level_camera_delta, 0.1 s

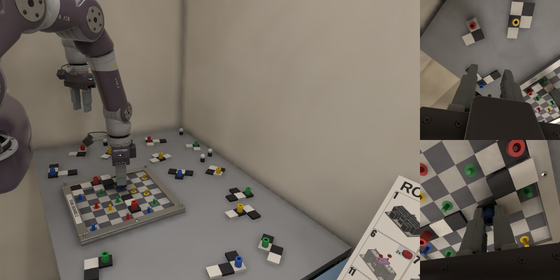R -243 488 801, 0 100 -1, -32 0 95, 15. L -434 331 1017, 0 100 0, 93 0 -36, 36. Base. Camera 533, 3 39 92, 100 -7 0

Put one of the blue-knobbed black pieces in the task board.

R500502500500500500485 L500500500 B500500500
